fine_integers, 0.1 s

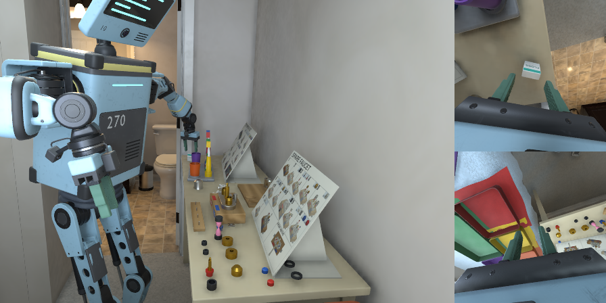R 345 -424 1046, 24 9 -97, -34 94 0, 33. L -45 854 875, 0 18 -98, -100 5 0, 60. Base. Camera 761 -937 1317, -29 93 -22, 95 31 4
34450,-42377,104595,-5028,28375,691,3317,-4492,85395,87484,-20755,21798,1891,6013,0,0,0

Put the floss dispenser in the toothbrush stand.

34452,-42364,104594,-5049,28359,701,3317,-4593,85394,86784,-20744,21803,1897,6013,7,19,1
